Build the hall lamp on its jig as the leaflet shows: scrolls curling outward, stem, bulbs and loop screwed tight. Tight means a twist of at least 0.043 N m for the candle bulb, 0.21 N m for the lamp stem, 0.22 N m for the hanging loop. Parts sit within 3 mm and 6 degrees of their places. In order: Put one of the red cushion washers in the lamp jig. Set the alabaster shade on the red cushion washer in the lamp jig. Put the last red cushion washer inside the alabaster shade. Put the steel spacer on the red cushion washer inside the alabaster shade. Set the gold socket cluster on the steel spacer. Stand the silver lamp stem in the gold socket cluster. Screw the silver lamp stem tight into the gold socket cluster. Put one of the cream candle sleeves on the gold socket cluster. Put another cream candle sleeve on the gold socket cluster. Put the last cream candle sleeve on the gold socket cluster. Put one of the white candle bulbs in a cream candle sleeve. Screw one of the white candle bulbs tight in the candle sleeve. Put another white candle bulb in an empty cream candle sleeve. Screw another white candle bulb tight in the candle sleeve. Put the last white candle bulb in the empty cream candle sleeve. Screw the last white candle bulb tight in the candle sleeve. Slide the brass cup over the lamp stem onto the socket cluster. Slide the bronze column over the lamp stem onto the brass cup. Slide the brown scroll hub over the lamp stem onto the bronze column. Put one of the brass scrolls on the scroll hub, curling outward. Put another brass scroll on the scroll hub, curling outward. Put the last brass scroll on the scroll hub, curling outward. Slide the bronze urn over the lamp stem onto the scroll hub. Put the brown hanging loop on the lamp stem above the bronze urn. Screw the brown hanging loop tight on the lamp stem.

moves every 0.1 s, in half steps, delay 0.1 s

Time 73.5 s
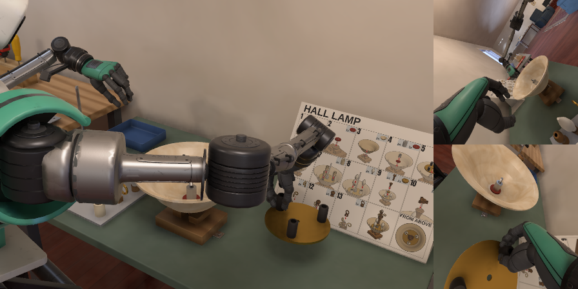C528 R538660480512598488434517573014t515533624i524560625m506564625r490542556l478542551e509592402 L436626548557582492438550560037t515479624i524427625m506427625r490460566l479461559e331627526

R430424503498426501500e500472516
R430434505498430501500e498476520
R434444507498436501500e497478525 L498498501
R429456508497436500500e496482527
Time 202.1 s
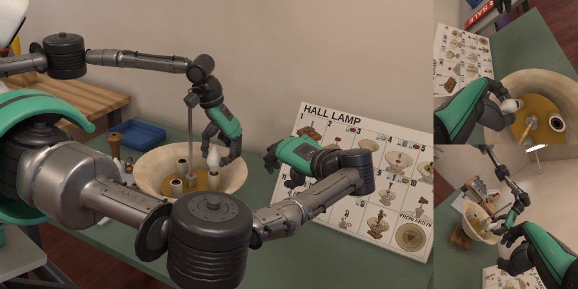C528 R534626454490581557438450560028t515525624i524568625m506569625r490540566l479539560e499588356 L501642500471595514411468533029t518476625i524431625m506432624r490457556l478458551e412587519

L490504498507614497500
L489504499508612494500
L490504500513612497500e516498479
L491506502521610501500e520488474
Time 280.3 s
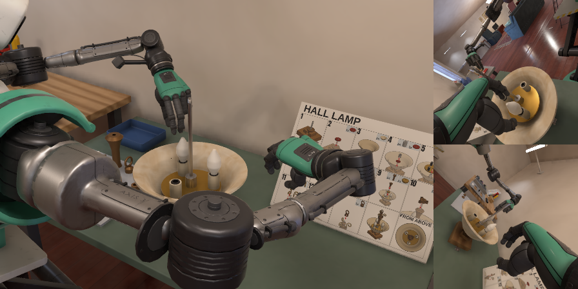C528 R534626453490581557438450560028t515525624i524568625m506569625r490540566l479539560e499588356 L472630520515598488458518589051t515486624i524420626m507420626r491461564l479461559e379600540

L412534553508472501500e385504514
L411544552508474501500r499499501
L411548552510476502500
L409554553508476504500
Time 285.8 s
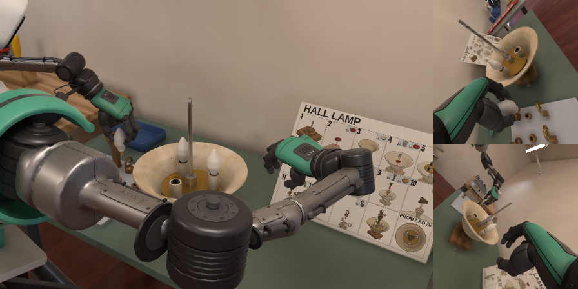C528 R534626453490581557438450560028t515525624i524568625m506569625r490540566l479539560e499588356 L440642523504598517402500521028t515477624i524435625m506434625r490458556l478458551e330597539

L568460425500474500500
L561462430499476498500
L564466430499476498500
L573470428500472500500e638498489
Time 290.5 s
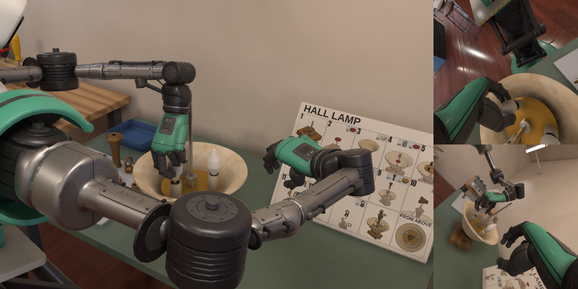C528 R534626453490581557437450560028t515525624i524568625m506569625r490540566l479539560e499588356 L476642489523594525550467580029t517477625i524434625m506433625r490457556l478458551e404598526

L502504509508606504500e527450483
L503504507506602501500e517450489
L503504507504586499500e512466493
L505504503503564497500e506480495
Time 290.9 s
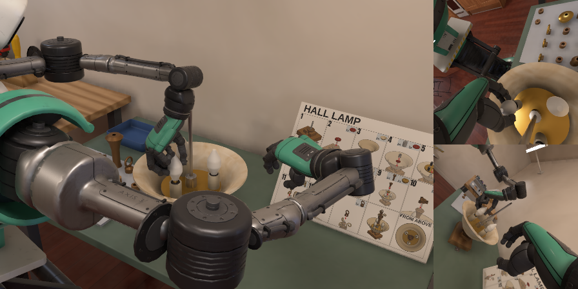C528 R534626454490581557437450560028t515525624i524568625m506569625r490540566l479539560e499588356 L476642490533594507591466523029t516478625i524434625m506433625r490457556l478458551e409589522

L506502501502536499500
L506502501502514499500
hold
hold
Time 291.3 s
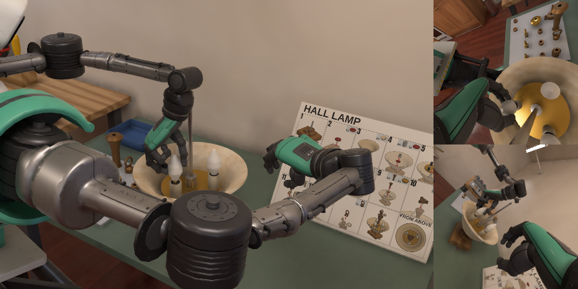C528 R534626454490581557437450560028t515525624i524568625m506569625r490540566l479539560e499588356 L476642490533594500594467502029t515477625i524434625m506433625r490457556l478458551e410587522

L502500499500500500500
Lt499486496m501506499
hold
L502500499
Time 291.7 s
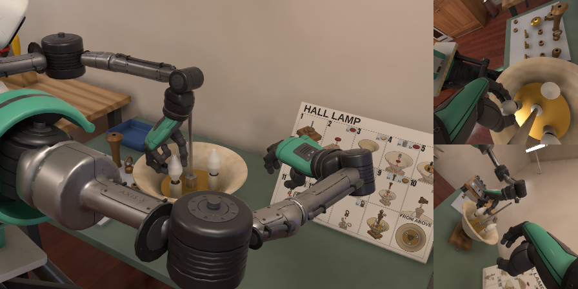C528 R534626454490581557438450560028t515525624i524568625m506569625r490540566l479539560e499588356 L476642490532595500595468502029t515478625i524435625m506433625r490457556l478458551e410587521

L500500500500500500500
hold
hold
hold
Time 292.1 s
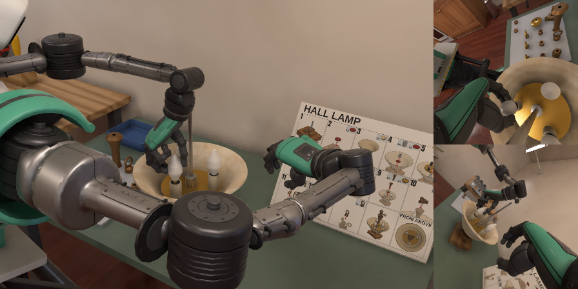C528 R534626453490581557438450560028t515525624i524568625m506569625r490540566l479539560e499588356 L476642490532595500595468502029t515478624i524435625m507433625r490457556l478458551e410587521

Lt500486497i499506499m500504499
L503500497502498496500t500493499i499503500m500502500
L504502499501494494500t500501500i500499500m500500501
L504504499501488494500m500499500
L506504498500476497500t500502500i500499500m500499500
L506504498500444497500t500502500i500498500m500498500
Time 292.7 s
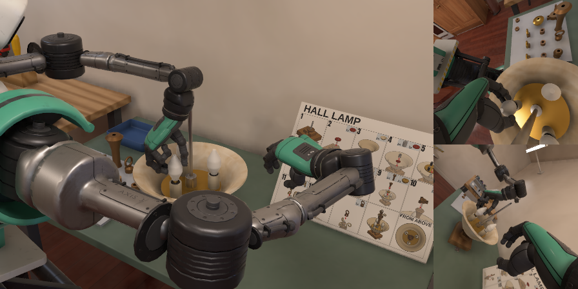C528 R534626453490581557437450560028t515525624i524568625m506569625r490540566l479539560e499588356 L476642490533594502594466506032t515480624i524434626m507432626r490457556l478458551e410587522

L506504495499412498500t500504500i500497500m500497500
L506506495497396497500t500505500i499491500m500492500r500500503l500501501e486512514
L506504498495392494500t500502500i499490499m500492500r500501504l501502505e475508523
L503502497494392492500i499492499r501504505l500501504
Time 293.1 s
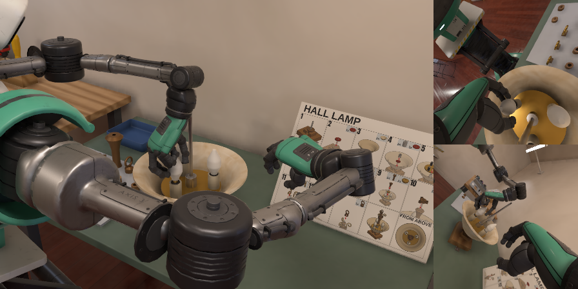C528 R534626453490581557438450560028t515525624i524568625m506569625r490540566l479539560e499588356 L476643490528594519576466555040t514483624i524428626m507427625r490457557l478458551e409589523

L503498497492392491500i500498500m500499500r500502505l500501503
L503500497495390491500i500502500m500502500r500500504l501502503e464502532
L504500499496390495500r500499503l501502503
L506500501492392496500r500500502
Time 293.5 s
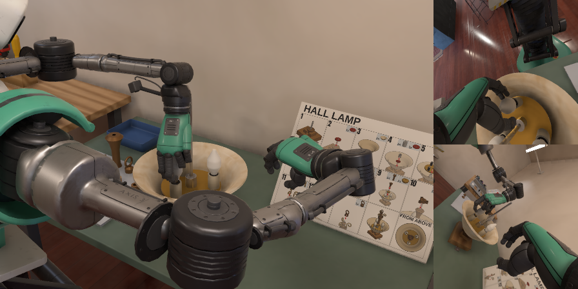C528 R534626453490581557438450560028t515525624i524568625m506569625r490540566l479539560e499588356 L477643490512594533511466593046t514483624i524422625m507422625r490460563l478461556e402591529

L506498501489394493500r500500502l500500502e463496525
L501498502490394488500r500500502
L498498501495394481500r500500501l500499501
L497500500500398474500l500499501
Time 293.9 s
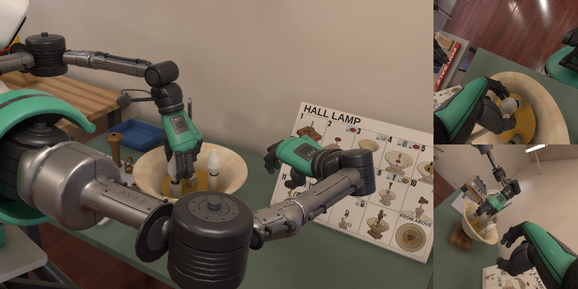C528 R534626454490581557438450560028t515525624i524568625m506569625r490540566l479539560e499588356 L477643490491596528439472575045t514483624i524424625m507424625r490459566l478462559e395590534

L497500497505402468500
L497500497509402467500
L499498498509402470500e530498483
L500498497509414480500
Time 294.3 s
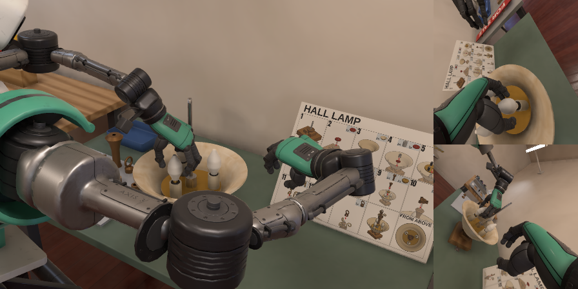C528 R534626454490581557438450560028t515525624i524568625m506569625r490540566l479539560e499588356 L477643489493597524401490512045t514483624i524424625m507424625r490459566l478461560e391589536

L502500499507434489500
L502502499503462497500
L500500500
hold
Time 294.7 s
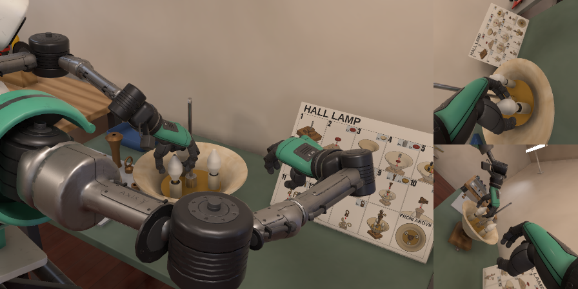C528 R534626453490581557438450560028t515525624i524568625m506569625r490540566l479539560e499588356 L477643489491597523407500464045t514483624i524424625m507424625r490459566l478461560e399590531

hold
L500500500501504502500t501498500i500501500m500502500
L500500500500508500500t501495500i500504500m500505500
L498500501500512500500m500505500
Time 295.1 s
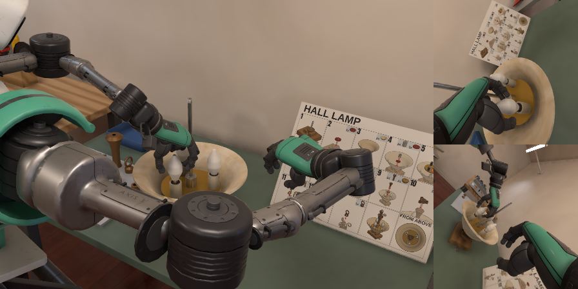C528 R534626454490581557438450560028t515525624i524568625m506569625r490540566l479539560e499588356 L477643489491597524407500464044t515483624i524424625m507424625r490459566l478461560e399589531

L498498501500522503500t500495500i500504500m500505500
L498498501496554511500t500496500i500504500m500505500e465488523
L498500501491586518500t500496500m500505500
L498500501490596526500t500496500i500504501m500505500
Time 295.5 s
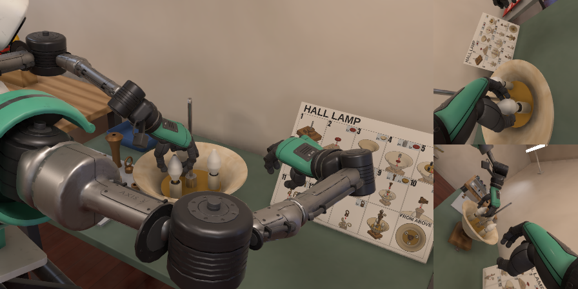C528 R534626453490581557438450560028t515525624i524568625m506569625r490540566l479539560e499588356 L477643489492597525401496486033t515477625i524429625m507430625r490459566l478461560e395588534

L501500502491596533500t499500500i500499501m500501500
L500500500492600532500t500496499i500502500m500503499l501500499
L499502498494604528500t500491498i499505498m499505498r500500497l501500497
L496502498502606522500t501487497i499508498m499506498
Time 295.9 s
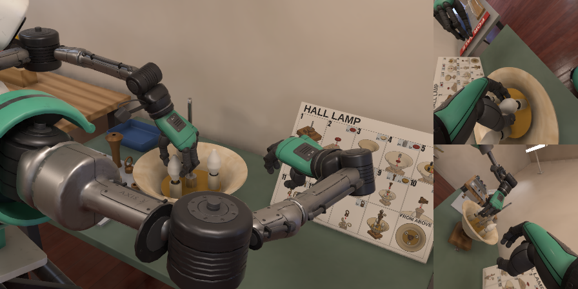C528 R534626453490581557438450560028t515525624i524568625m506569625r490540566l479539560e499589356 L477643489490596526419477554031t515476625i524429626m507432626r490459566l478461559e392588536

L493502498509606514500i499507498m500506498r500500497e537504475
L492502499508606507500r500500497l501500498
L490502500507608505500l501499498
L491502502507608505500t500488497r500500497l501499498e532502476
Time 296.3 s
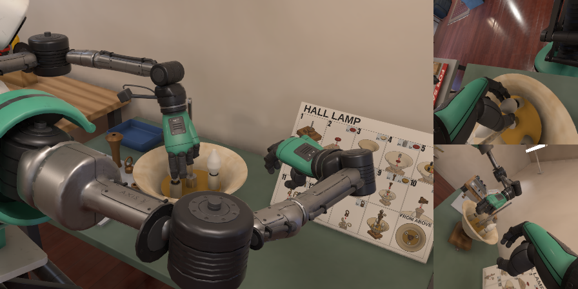C528 R535626453490581557438450560028t515525624i524568625m506569625r490540566l479539560e499588356 L477643489504594533482468593029t516475624i523429625m506432625r490460562l479461556e399590531

L492502506506608508500r500500497l500500498e534494472
L493500508508606509500e534490469
L495500507508606509500r500499497l500500498e536488468
L495500509508606507500e528488475
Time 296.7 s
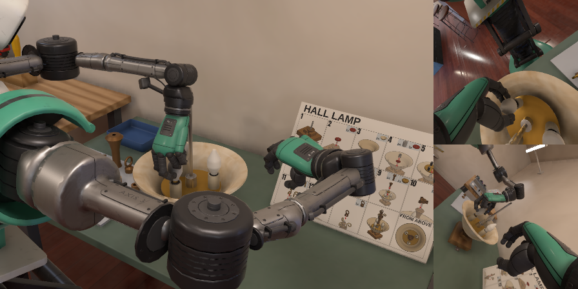C528 R534626453490581558438450560028t515525624i524568625m506569625r490540566l479539560e499588356 L477643489524594525555466576030t515476625i523430625m506432624r490460559l479460554e406589525

L497500513507606502500e517488483
L499500511506588501500m500505500r499499498l500499499e510488490
L499502508504566499500e505490496
L501502507503538500500
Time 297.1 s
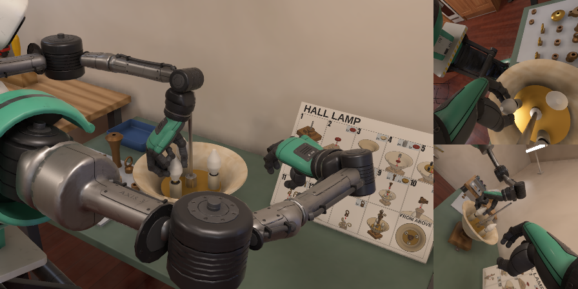C528 R534626453490581558438450560028t515525624i524568625m506569625r490540566l479539560e499588356 L476643489534594505592466518030t514476624i523430625m506432624r490459557l479460552e410587522

Lt503487497r500499499l500499499
hold
hold
L500500500500500500500
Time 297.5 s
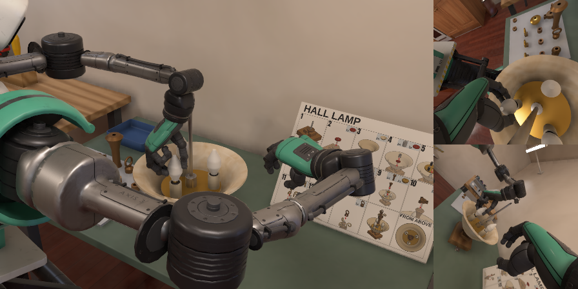C528 R534626453490581557438450560028t515525624i524568625m506569625r490540566l479539560e499588356 L476643489533594500594467501030t514476624i523430625m506433624r490457556l478458551e410586521

hold
hold
L500500503
L500500500500500500500
hold
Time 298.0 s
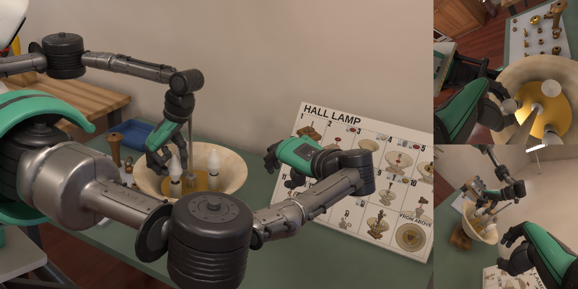C528 R534626453490581557438450560028t515525624i524568625m506569625r490540566l479539560e499588356 L476643489533595499595467501030t515477625i523430625m506433625r490457556l478458551e411586521

Lt501486497m500503500
hold
Lt500489498i499504500m500502500
L501500504502496496500t500496500i500501500m500501500
L502502506503490495500t500501500i500499500m500499500
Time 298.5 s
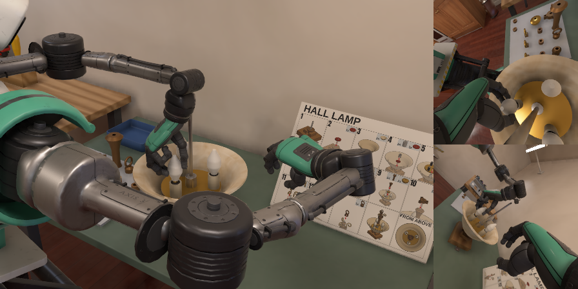C528 R534626453490581557438450560028t515525624i524568625m506569625r490540566l479539560e499588356 L476643489532595499595468501030t515477625i523430625m506433625r490457556l478458551e411587521

L502502506502486496500t501501500
L501502504502476499500t501502500i500498500m500498500
L503502500500444500500t501502500i500498500m500498500
L505502496499410498500t500506499i500494500m500493500r500501502l500501501e491508508
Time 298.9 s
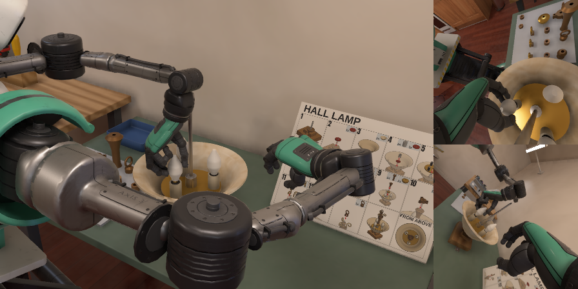C528 R534626453490581557438450560028t515525624i524568625m506569625r490540566l479539560e499588356 L476643490533594506593466515034t515479625i523428625m505430625r490457556l478458551e410587522

L503500495497396497500t500505499i500496500m501493500r500503503
L503498495495394494500t500503500m501494500r500502506l501502505
L502498496492392491500m501498500r500501504l501501504e467510532
L502498499492392491500t500499500r500500503
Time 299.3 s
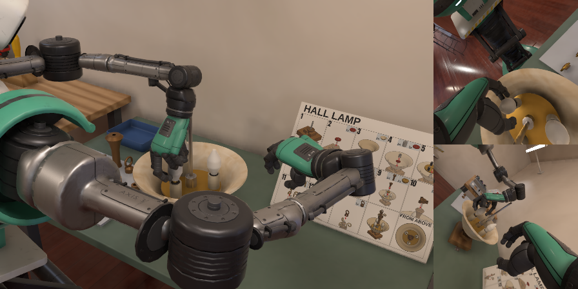C528 R534626453490581557438450560028t515525624i524568625m506569625r490540566l479539560e499588356 L477643489523594526555465576045t515484624i524424625m506423625r490460560l478460554e407589524

L503498497495394494500r500499504l501502503
L505498496496394495500r500500504l501501503e472494523
L504500499493392495500r500499503
L504498502489392493500r500500502
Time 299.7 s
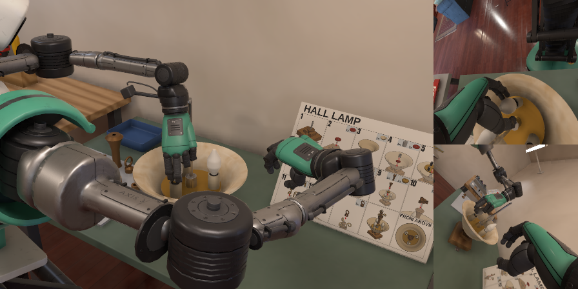C528 R534626454490581557438450560028t515525624i524568625m506569625r490540566l479539560e499589356 L477643489502594534483467593044t515483624i524424625m507423625r490460565l479462558e401590530

L503498503490394488500l500500501e463488525
L501498502495396481500l500500501
L497498500500400474500
L496500498505402468500
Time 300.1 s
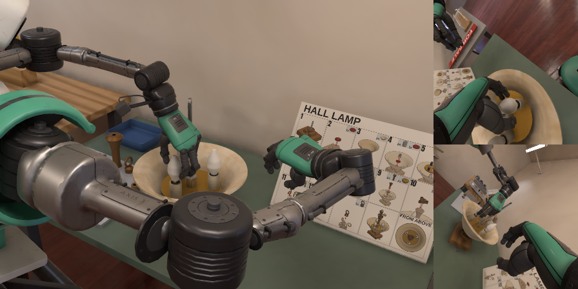C528 R534626454490581557438450560028t515525624i524568625m506569625r490540566l479539560e499589356 L477643490489596525419477554044t515483624i524424625m507423625r490460566l479461559e393587535

L497500497509400467500
L500500497509400470500
L503498497509414480500
L502500499507434489500e547502469
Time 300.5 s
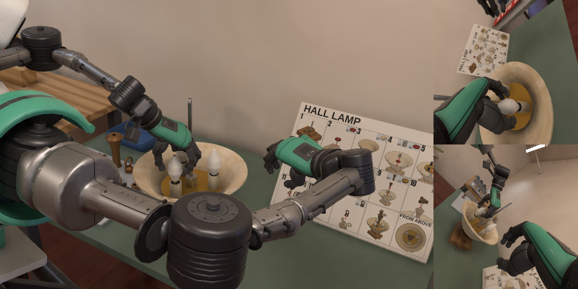C528 R534626453490581557438450560028t515525624i524568625m506569625r490540566l479539560e499589356 L477643489494597523401497486044t515483624i524424625m507423625r490460566l479461559e393586535

L502500499503462497500
hold
L497500500501498502500
L498500501
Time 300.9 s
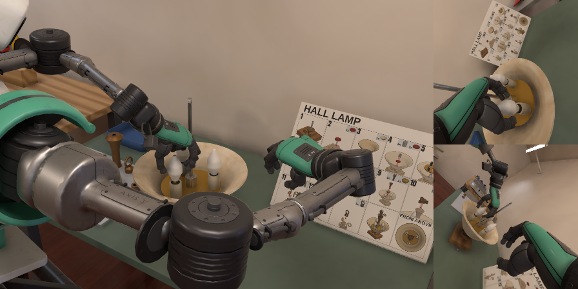C528 R534626453490581557438450560028t515525624i524568625m506569625r490540566l479539560e499588356 L478643489491597523407500463044t515482624i524424625m507423625r490460566l479461559e400587531

Lt500498500i500502500m500501500
L500500500500504500500t500495500i500505500m500504500
L500500500500508500500
L497500500500512500500t500496500i500505500m500504500
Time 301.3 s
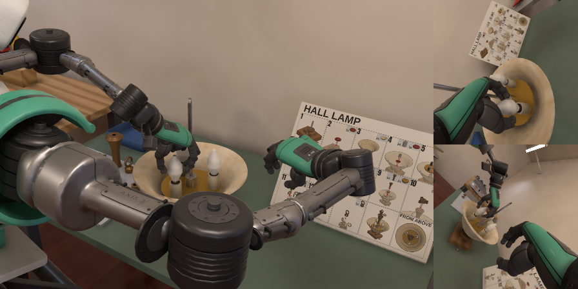C528 R534626453490581557438450560028t515525624i524568625m506569625r490540566l479539560e499588356 L477643489491597524406500465038t515480624i524427625m507425625r490460566l479461559e400587531

L497500500500520503500t500496500i500505500m500504500
L497500500496550508500i500505500m500504500
L497500503493584516500t499496500i501500500m500504500e450492530
L498502504490598526500t499501500i500499500m500504501
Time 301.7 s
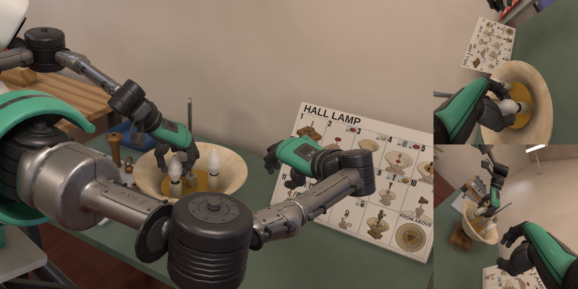C528 R534626453490581557438450560028t515525624i524568625m506569625r490540566l479539560e499588356 L477643489493597525400495492031t516477624i524431626m507430625r490460566l479461559e396587534

L500500503489596534500t499499499i500502499m499500500
L501500502492598532500t500494499i499507499m500502499r500500499l500499499
L499502498494604528500t501488497i499509498m500504498r500500497l500500498
L496502498501606520500t501487497i499509498m500505498l501500497
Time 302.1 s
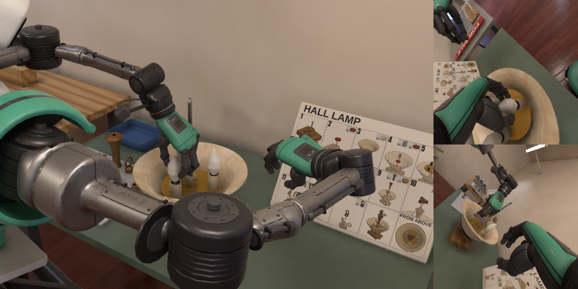C528 R534626453490581557438450560028t515525624i524568625m506569625r490540566l479539560e499589356 L477643489490596526424475560030t515476624i524430626m506431625r490459566l479461559e392586536

L494502499509606514500r500500497l501499497e535508477
L493502501509606508500m500504499r500500497l501499497
L491502502508608504500r500500497
L491502505507608505500r500500497l500500498e531504478
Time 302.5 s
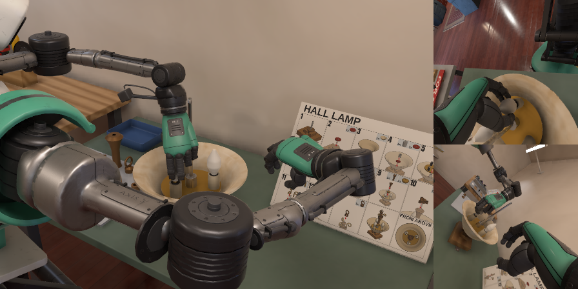C528 R534626453490581557438450560028t515525624i524568625m506569625r490540566l479539560e499588356 L477643489506594533490467594029t515475624i524431625m506431624r490459561l479460555e399589531

L492500506506608508500e534496472
L495500507508606509500m500504500r500499497l500500498e540492467
L495500507508606509500e536488468
L496500508508606507500e530488473
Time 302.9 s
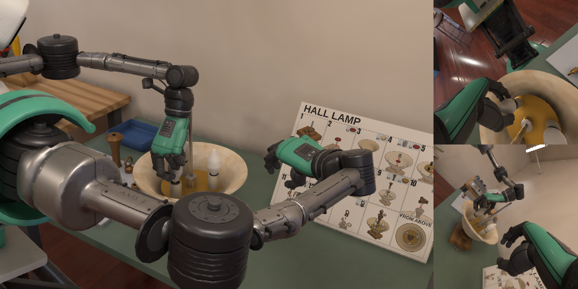C528 R534626453490581557438450560028t515525624i524568625m506569625r490540566l479539560e499588356 L477644489525594523561466571030t514475624i524431625m506431624r490459558l479460553e406589526

L496500508507606502500t503491498i499505499m500503499r499499498l500499499e519488482
L496500508503590500500i499506499e510488490
L499500506503568500500t503489498m500504499
L499500506503540500500t503487497i499507499r500499499l500499499
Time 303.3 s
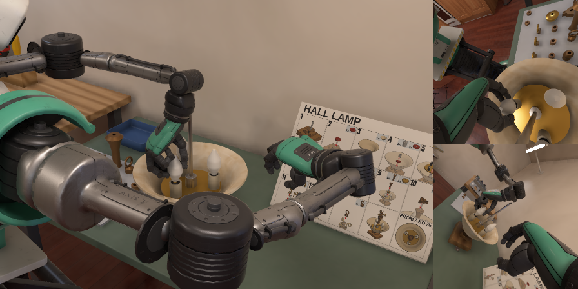C528 R534626453490581558438450560028t515525624i524568625m506569625r490540566l479539560e499588356 L476644490534594504593466513030t514476624i524431625m506431624r490458556l478459551e410587522

Lt503486497
hold
hold
L498500501500500500500
hold
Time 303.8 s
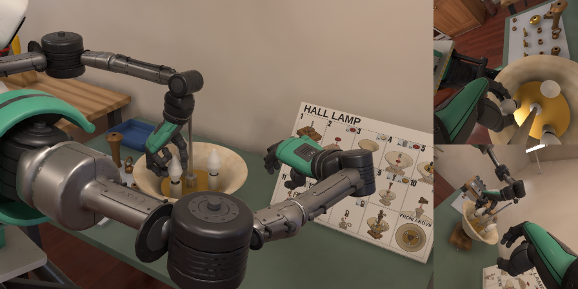C528 R534626453490581557438450560028t515525624i524568625m506569625r490540566l479539560e499588356 L476644490534594501594466501030t514476624i524431625m505431625r490457556l478458551e410586521

hold
hold
L500498503500496497500t503491498i499505499m500503500
L501498502500490497500t501497500i500501500m500501500
L500498500499486498500t500501500i500499500m500499500
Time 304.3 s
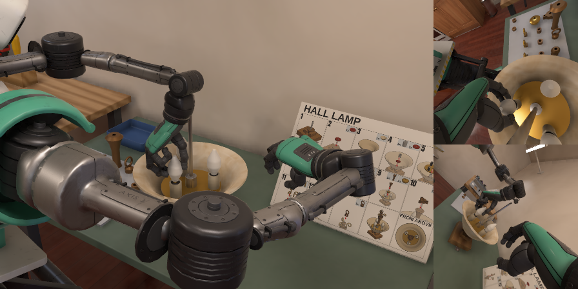C528 R534626453490581557438450560028t515525624i524568625m506569625r490540566l479539560e499588356 L476644490534594501594466501030t514476624i524431625m505431625r490457556l478458551e410586521

L500500500499476498500t500501500i500499500
L502500499499444498500t500502500i500498500m500498500
L502500496499410498500t500502500i500498500m500497500e493508508
L502500493497394497500t501505500i500494500m500494500r500501502l500501501
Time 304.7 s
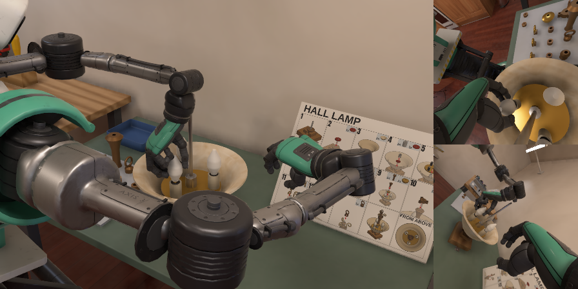C528 R534626454490581557438450560028t515525624i524568625m506569625r490540566l479539560e499588356 L476644490533594508591466522034t514478624i524430626m505429625r490457556l478458551e410587522

L503498495496392495500m501494500r500501504l500501503
L502498496494394492500m501497500l501502506e467508529
L503500497494394489500r500501506
L503500497495394491500l500501502
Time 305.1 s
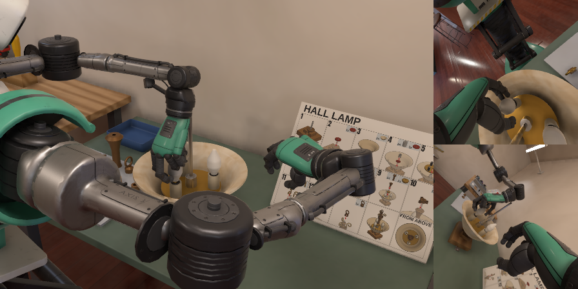C528 R534626453490581557438450560028t515525624i524568625m506569625r490540566l479539560e499588356 L477644490521594528547465581044t514482624i524424626m506423625r490458559l478460554e406589526

L503500497495392494500r500501505l500500502e467496526
L503498497492392496500r500501503l501501502
L503498500489394493500r500500502
L503496500490394488500r500500501l500500502e460486524
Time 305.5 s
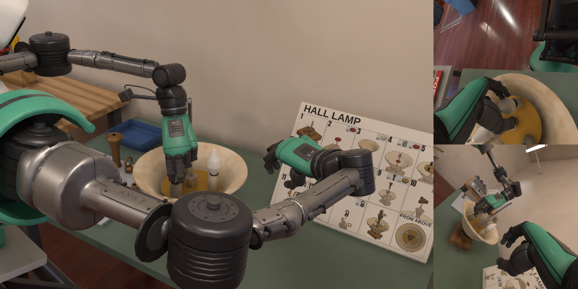C528 R534626453490581557438450560028t515525624i524568625m506569625r490540566l479539560e499588356 L477644489499594534473467591044t514483624i524424626m506423625r490460565l478461557e399589531

L500498500495396481500
L499500498500400474500e468494518
L497502500505402468500e479516512
L498498501509400467500
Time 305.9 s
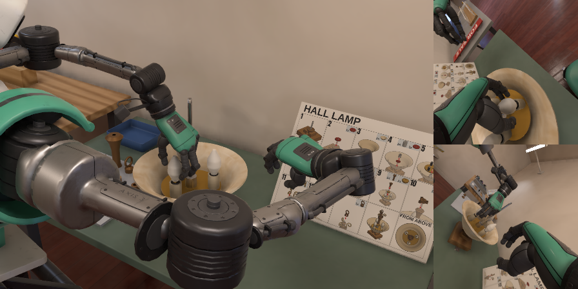C528 R534626453490581557438450560028t515525624i524568625m506569625r490540566l479539560e499588356 L477644489489596524414479547044t514483624i524424626m506423625r490460566l478461559e391587536

L502498499510400468500
L500498497509414480500
L502500499507434489500
L500500500503462497500
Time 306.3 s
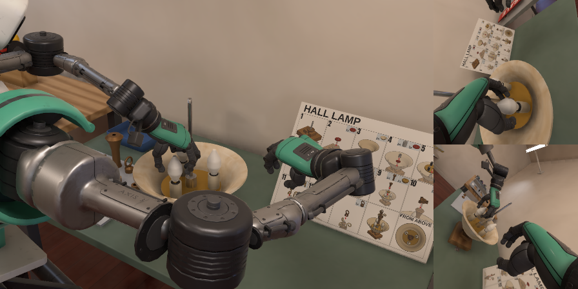C528 R534626454490581557438450560028t515525624i524568625m506569625r490540566l479539560e499588356 L477644489493597524402498479044t514483624i524424626m506423625r490460566l478461559e395590534

hold
L498500501501498502500
hold
Lt501498500i500503500m500502500
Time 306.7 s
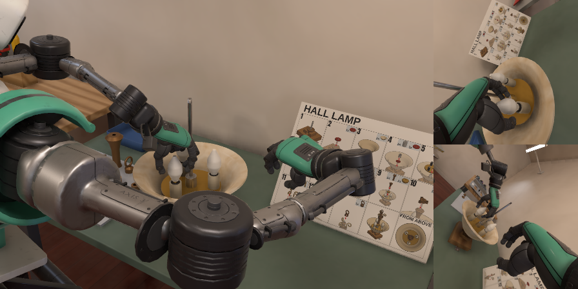C528 R534626454490581557438450560028t515525624i524568625m506569625r490540566l479539560e499588356 L477644489491597523407500463044t514483624i524424626m506423625r490460566l478461559e399591531

L499500498500504500500t501495500i500506500m500505500
L500500500500508500500
L500500500500512500500t500495500i500506500m500505500
L499498498500520503500t500496500i500506500m500505500
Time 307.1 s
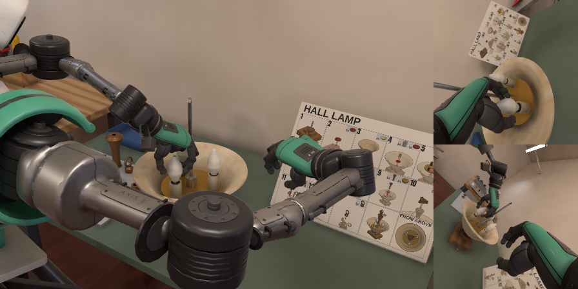C528 R534626453490581557438450560028t515525624i524568625m506569625r490540566l479539560e499588356 L477644489491597524406500466036t515479624i524429626m506427625r490460566l478461559e398591531

L497498500498550510500t500496500i500506500m500505500e466488522
L497500500493584516500t500496500i499501499m500505500
L498500501490598526500t500498500i499504499m500501500
L500500503489596534500t500494498i499507498m500502499r500500499l501500499
